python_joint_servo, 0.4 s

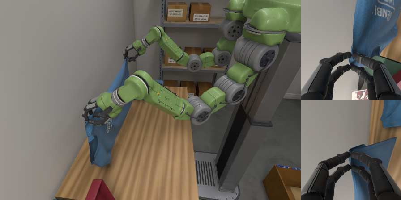R joints -5 6 54 73 147 98 -27, 709 -155 430, 78 2 -62, -62 -1 -78, 0, tips 19 -9 145, 18 6 144, -18 7 144, -18 -8 145. L joints 30 26 30 77 54 -103 12, 696 443 431, 78 2 -62, -62 -2 -78, 0, tips 18 9 144, 18 -6 143, -18 -7 144, -18 7 144. Torso joints 836. Base. Camera 396 891 868, 12 -80 -59, -99 -14 0
right.servo_j([-0.086, 0.110, 0.950, 1.267, 2.570, 1.709, -0.468])
right.gripper.move(0.000)
right.move_thumb(0.019, -0.009, 0.145)
right.move_index(0.018, 0.006, 0.144)
right.move_middle(-0.018, 0.007, 0.144)
right.move_ring(-0.018, -0.008, 0.145)
left.servo_j([0.524, 0.449, 0.526, 1.351, 0.950, -1.800, 0.207])
left.gripper.move(0.000)
left.move_thumb(0.018, 0.009, 0.144)
left.move_index(0.018, -0.006, 0.143)
left.move_middle(-0.018, -0.007, 0.144)
left.move_ring(-0.018, 0.007, 0.144)
torso.move(0.836)
base.move(0.000, 0.000, 0.000)

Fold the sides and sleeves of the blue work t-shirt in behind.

right.servo_j([-0.094, -0.088, 0.971, 1.412, 2.557, 1.726, -0.470])
right.move_thumb(0.019, 0.012, 0.133)
right.move_index(0.018, -0.022, 0.126)
right.move_middle(-0.018, -0.023, 0.126)
right.move_ring(-0.018, 0.023, 0.125)
left.servo_j([0.569, 0.270, 0.555, 1.475, 0.985, -1.835, 0.186])
left.move_thumb(0.018, -0.011, 0.133)
left.move_index(0.018, 0.021, 0.126)
left.move_middle(-0.018, 0.022, 0.126)
left.move_ring(-0.018, -0.022, 0.126)
base.move(0.000, 0.000, 0.001)
